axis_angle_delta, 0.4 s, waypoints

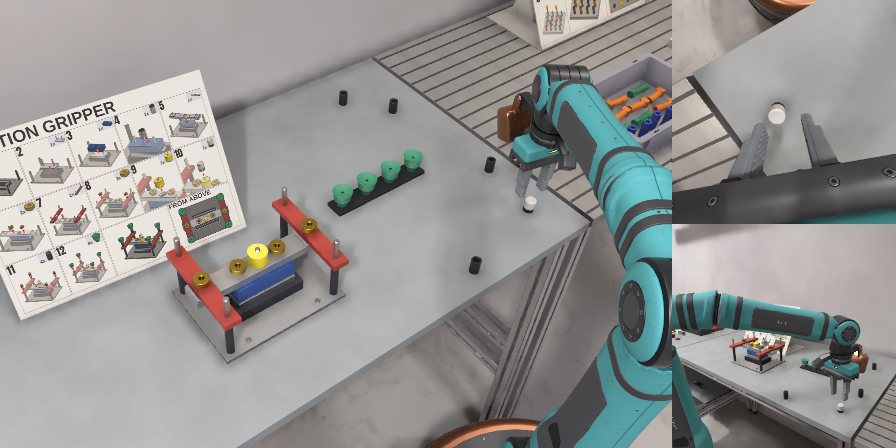R 422 -273 65, 0 0 -100, 22 98 0, 38. Base. Camera -172 697 1031, 54 -45 -72, -60 -80 4

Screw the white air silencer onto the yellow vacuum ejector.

position: -0.2 -1.0 -0.3; rotation: -0.19 0.05 0.98 2.2
base: 0.0 0.0 0.0
